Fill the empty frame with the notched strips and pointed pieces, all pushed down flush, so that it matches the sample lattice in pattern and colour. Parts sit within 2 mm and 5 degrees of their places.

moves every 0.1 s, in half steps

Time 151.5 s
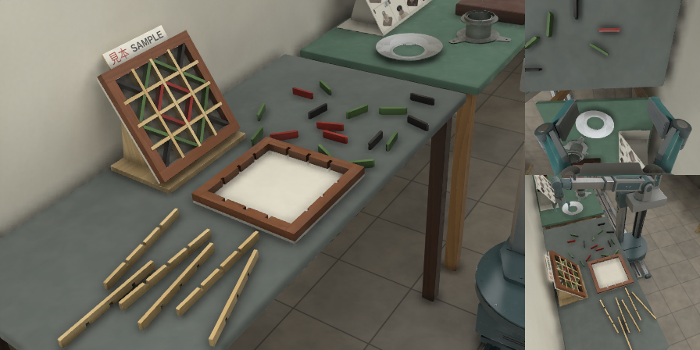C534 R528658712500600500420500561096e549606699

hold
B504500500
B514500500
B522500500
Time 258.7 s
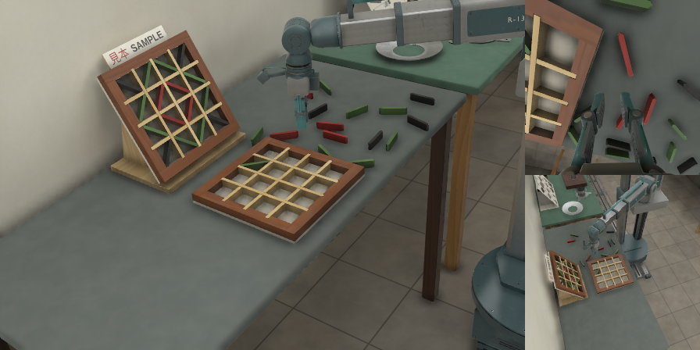C534 R512710624499600500520500598024e535651619

R596516593501528498500
R585520581501522498500
R567524561500516500500
R547524544
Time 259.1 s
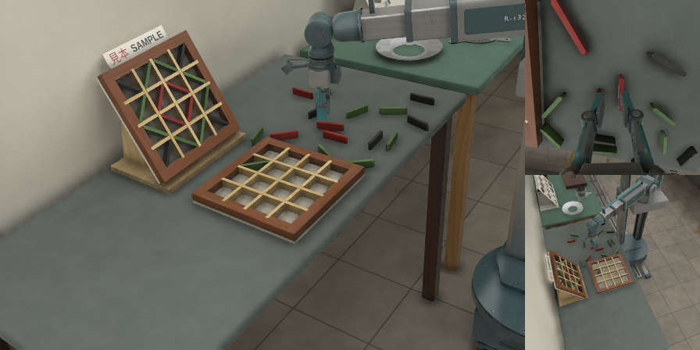C534 R526713636499600500532501595024e549653631

R526518525500506500500
hold
hold
hold
R504516498
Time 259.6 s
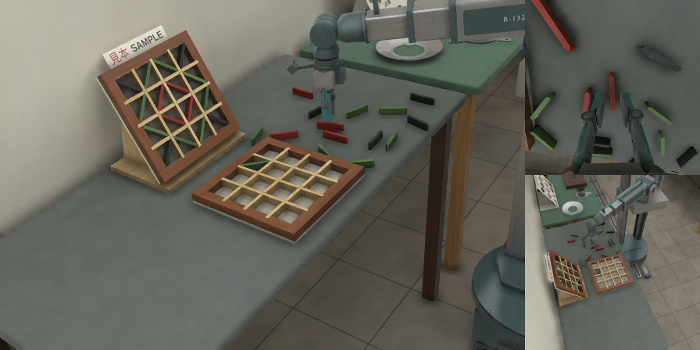C534 R528715639500600500534500594024e552655633

R508530496
R507542497
R504544498
R500532500
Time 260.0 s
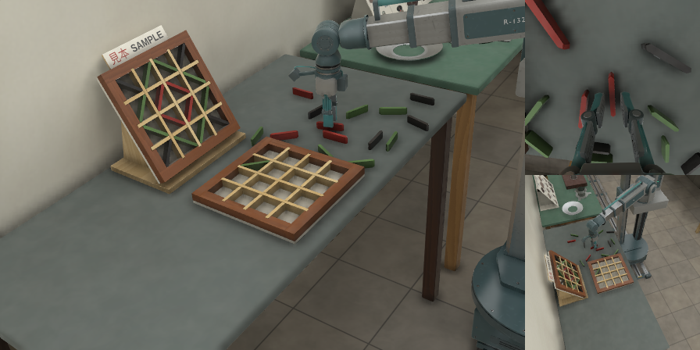C534 R529720638500600500534500594024e553660633

R500518500
hold
R500502500500498500476
R500500500
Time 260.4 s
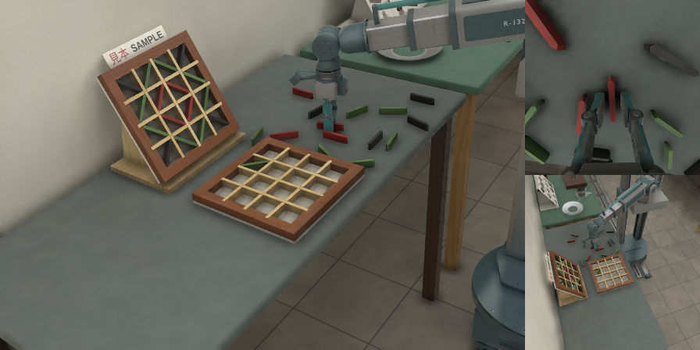C534 R529723638500600500534500594024e553662633

hold
hold
hold
hold
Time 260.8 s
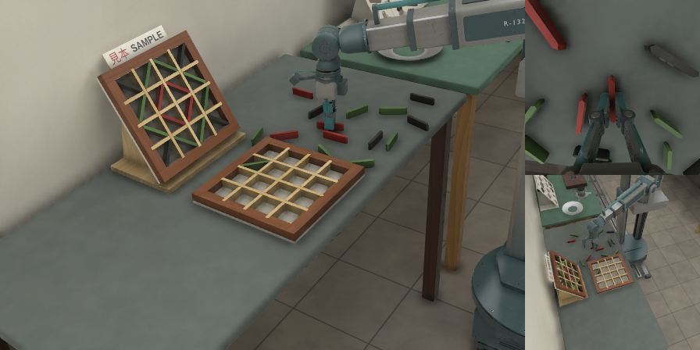C534 R529723638500600500533500594007e553662633

hold
hold
R502478501
R501454496
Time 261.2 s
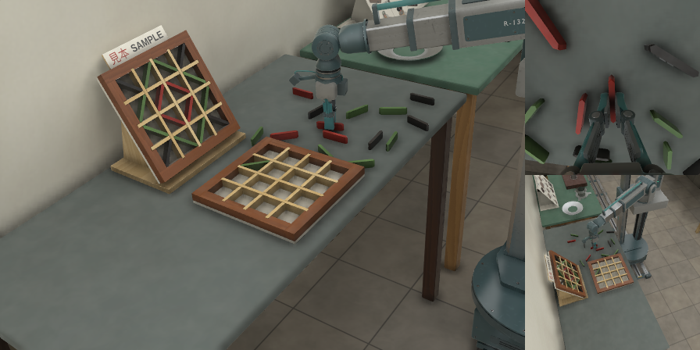C534 R529722638500600500533500594007e553661633

R491430477501498498500
R479420449501494498500
R460432414499486497500
R446452385499480497500
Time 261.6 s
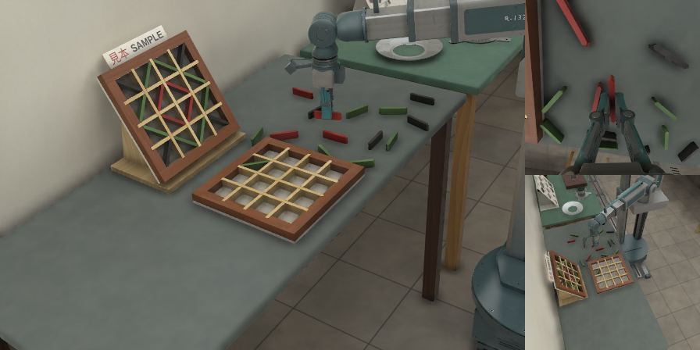C534 R526711632500600500530500595007e551651627

R438478368498476496500
R436494359499474494500
R439506356497472493500
R441510353497470493500
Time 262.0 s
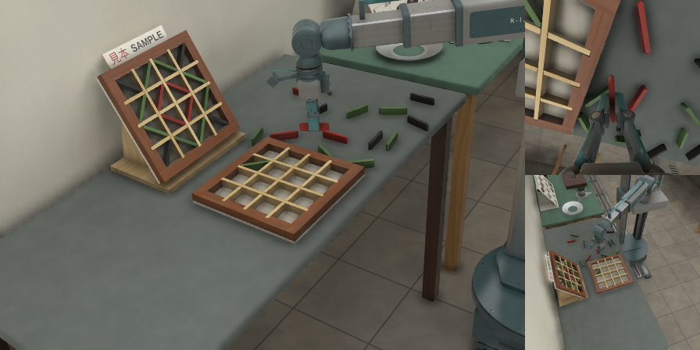C534 R516708610503600500517499599007e539649609

R442510351498468496500
R441508350498470496500
R439506352499472494500
R437506355499474494500
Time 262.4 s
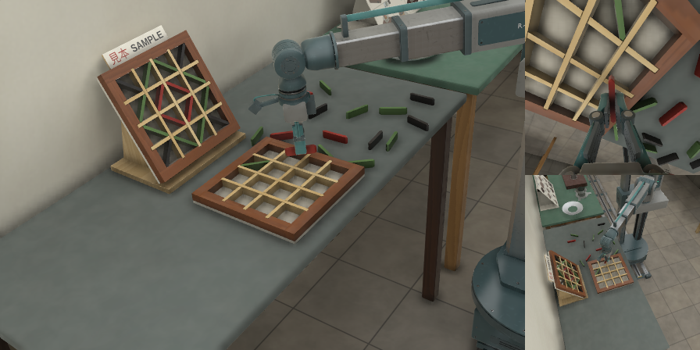C534 R506709586506600501500499600007e528651588

R444512367499476494500
R451518384499480497500
R462526411
R471526439500492500500
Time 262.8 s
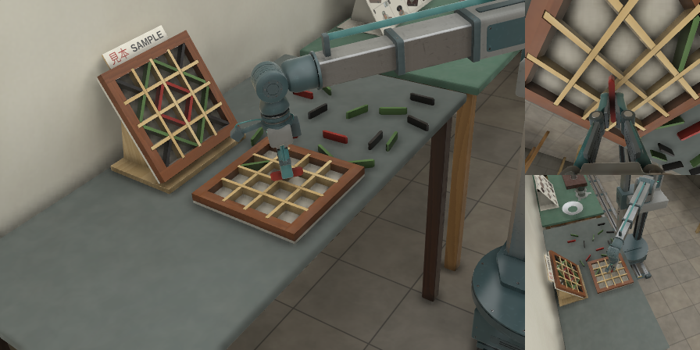C534 R498712566508600502488499599007e517653570

R482520466
hold
hold
hold
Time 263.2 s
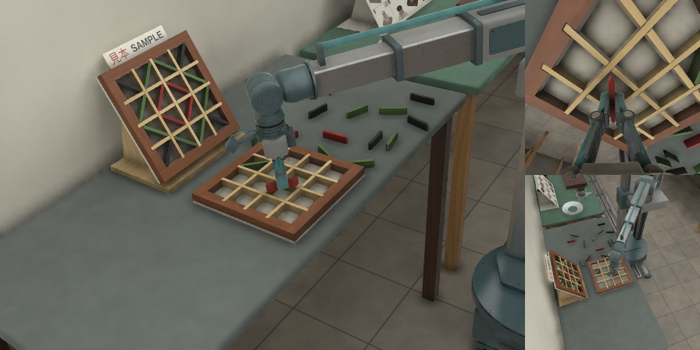C534 R495714562508600502486499599007e515655566

hold
R498506499
R497510498498500499500
R495512497
R494510498499500502500
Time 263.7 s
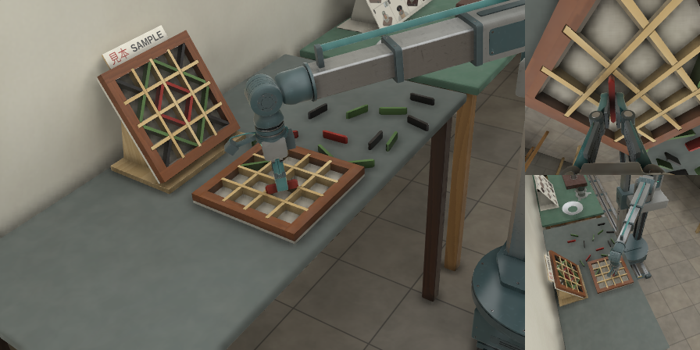C534 R495716561509600501486500599007e514656566

R496508499500500507500
R500510500498500513500
R503516499497500515500
R506524499498500513500
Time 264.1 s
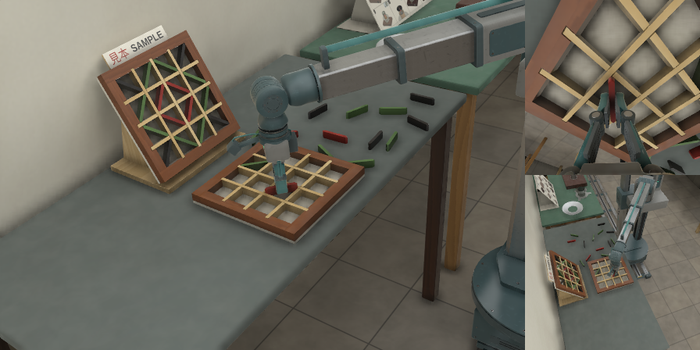C534 R495718561502600500486500599007e517658567

R506526499
R503524499499500504500
R503518499
hold
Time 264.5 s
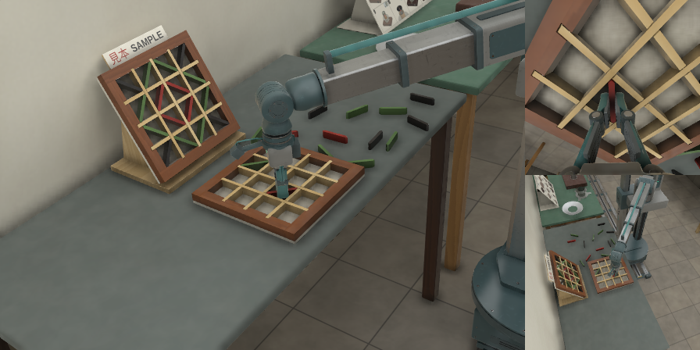C534 R495721561500600500486500599007e520661567

hold
hold
R501506498500500500515
R501506498500500500509
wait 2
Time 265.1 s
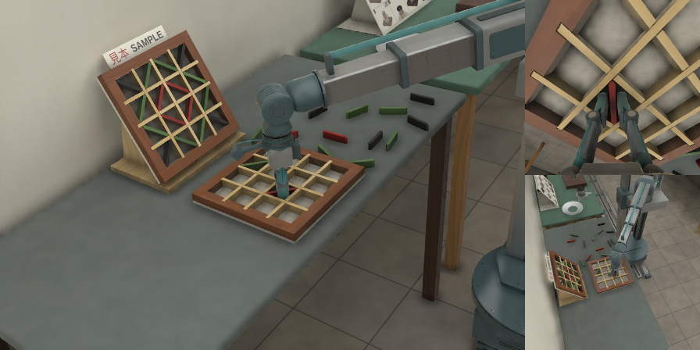C534 R495722561500600500486500599016e520661567

hold
hold
R500488500
R502464501
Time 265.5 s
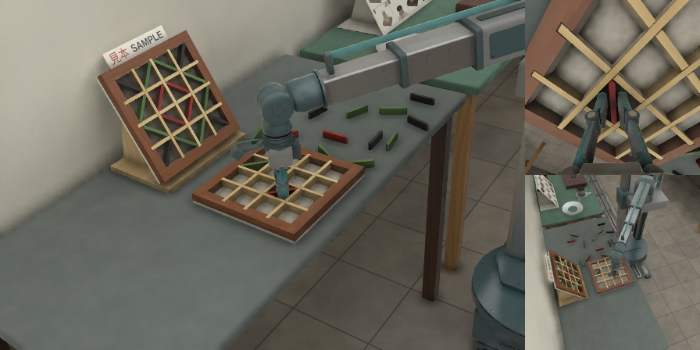C534 R495721561500600500486500599016e520661567

R510444514500504500508
R524434539500510500500
R541442572500520500500
R558462603500532500500
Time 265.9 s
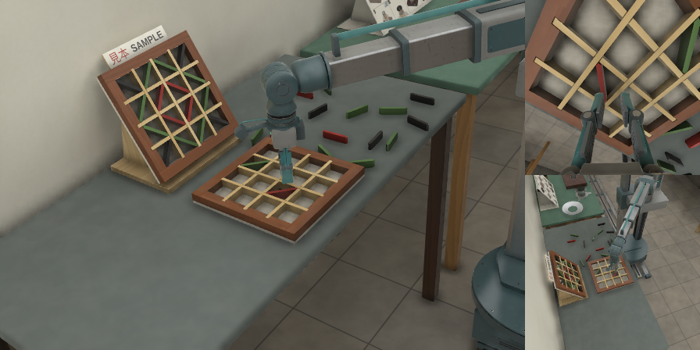C534 R499711568500600500492500600024e523653571

R566480626500542500500
R573490637500550500500
R575494641500554500500
R578496641501556498500
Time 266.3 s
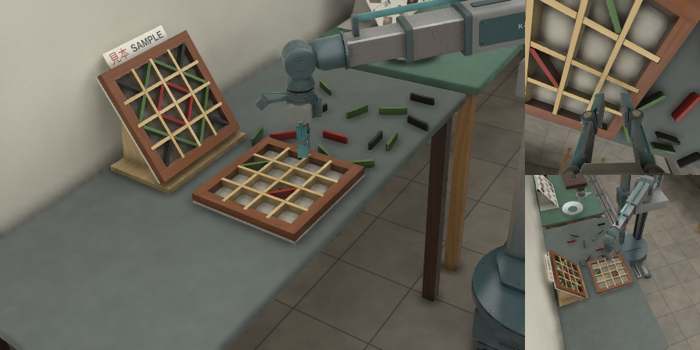C534 R511709590499600500520501598024e535650590

R580500638501556498500
R582506634501554498500
R577512628500548500500
R567518619500540500500
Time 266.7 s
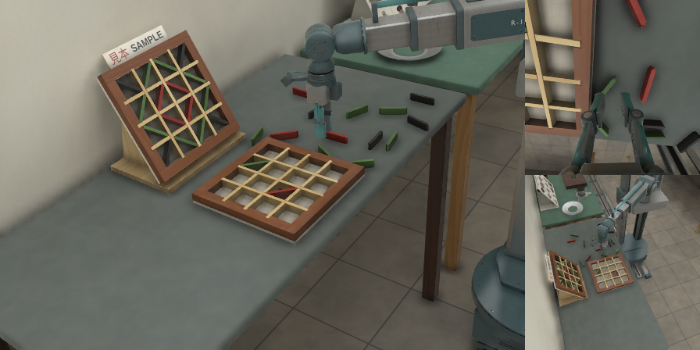C534 R524710612500600499548501588024e548651609

R551524598500530500500
R538528575503522499500
R525526549
hold
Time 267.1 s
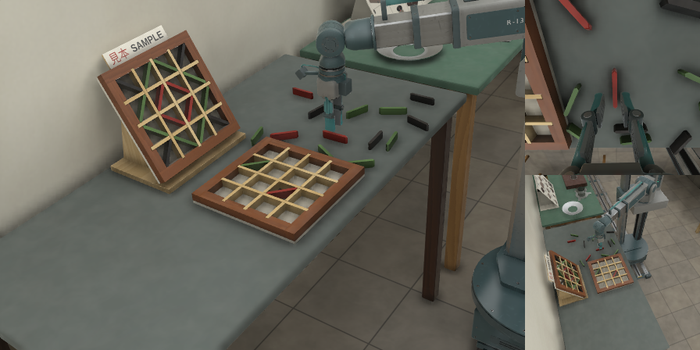C534 R531714624500600500558500582024e555654620

R506506509500502500500
R502502501
hold
hold
R498516499
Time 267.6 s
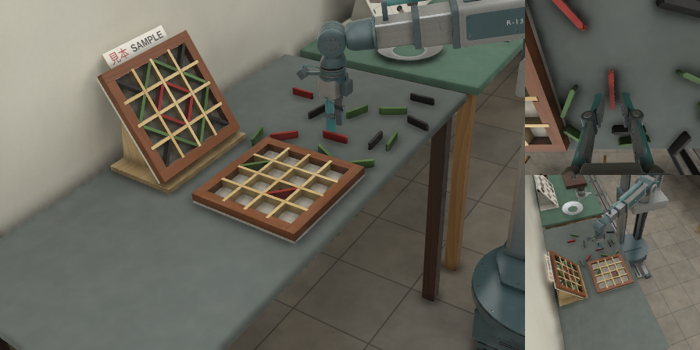C534 R531715624500600500558500581024e556655621

R498532499
R498544499
R499546497
R499532497
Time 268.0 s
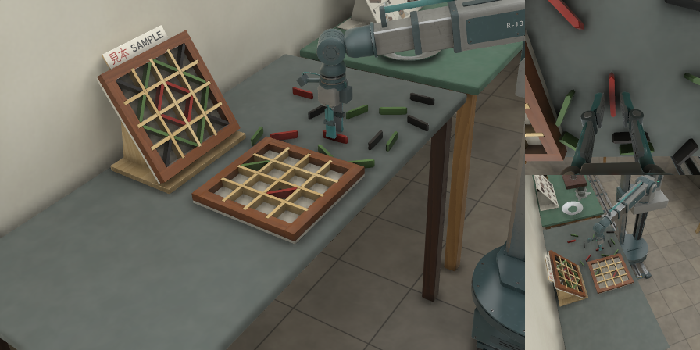C534 R531721624500600500558500581024e555660621

hold
hold
R500500500500500500476
hold
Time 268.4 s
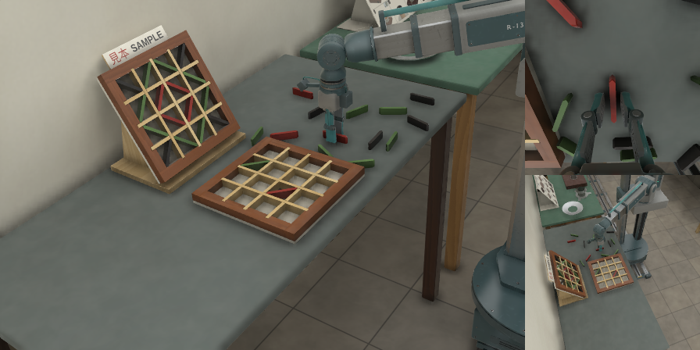C534 R531723624500600500558500581024e555661621

hold
hold
hold
hold
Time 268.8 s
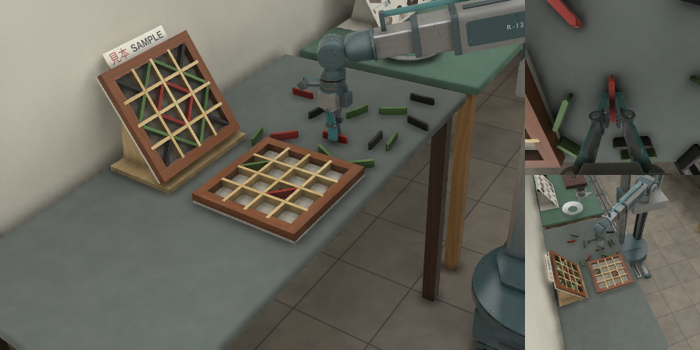C534 R531723624500600500558500581007e555661621

hold
hold
R499478502
R498454499500502500500
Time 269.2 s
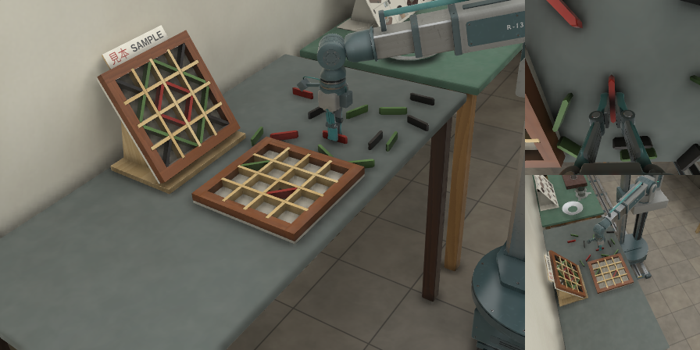C534 R531722624500600500558500581007e555661621

R490428483499512497500
R479420459499526497500
R460434424498542496500
R445456392496552495500
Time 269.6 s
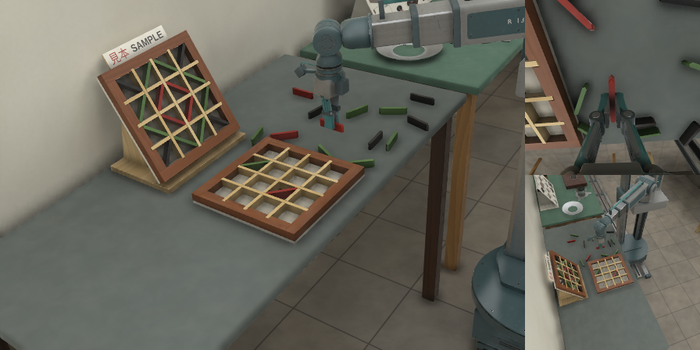C534 R528710619501600500567500574007e552651617

R433480371495558497500
R427494363493560495500
R428500361492560497500
R431502363492560497500
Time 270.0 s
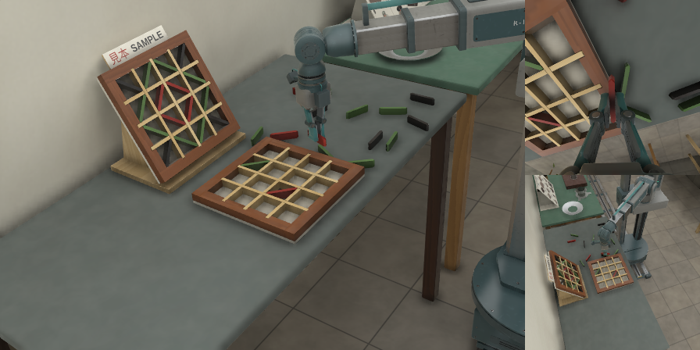C534 R517708598503600496588500548007e540649600

R437508372494554498500
R443514388494548498500
R455524413496538499500
R467526439496530499500
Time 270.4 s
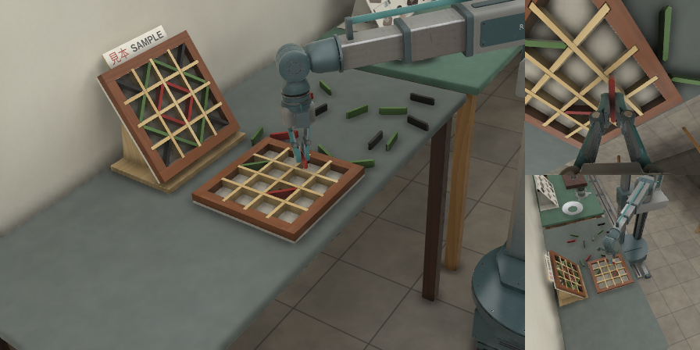C534 R507710579502600493598499522007e531651586

R481522465497518501500
hold
hold
hold
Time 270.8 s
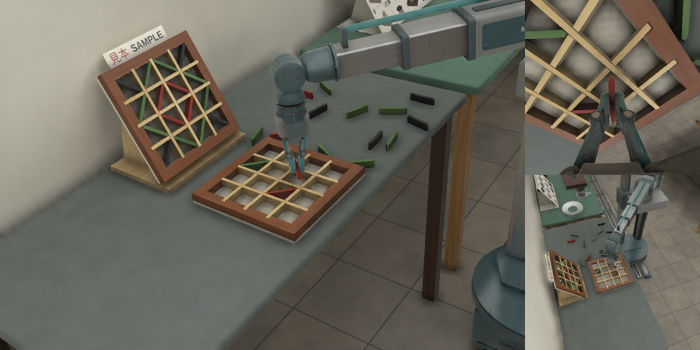C534 R505713574501600491599500514007e528654583

hold
R498512499
R499522497
R497524501
R499518504502502501500
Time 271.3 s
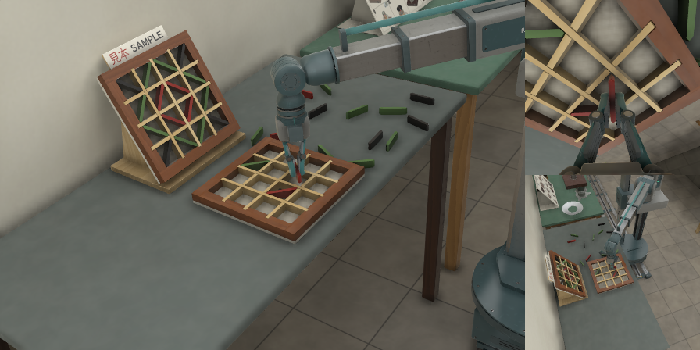C534 R505715574501600491599500514007e528656582

R499512504506502502500
R502510501512500503500
R501516498515500503500
R501522498513500502500
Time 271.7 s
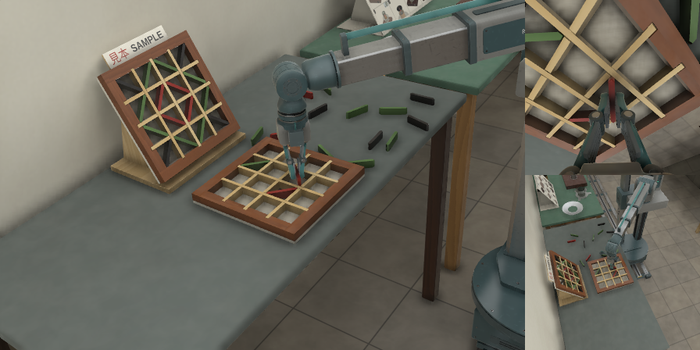C534 R505717574500600496599500514007e529657580

R501526498
R501526498
hold
R500510500
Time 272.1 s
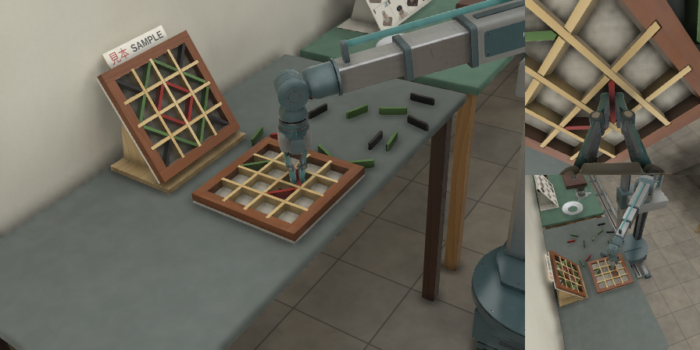C534 R505721574500600500599500514007e529660578

hold
hold
R500506500500500500515
R500506500500500500509
R500506500
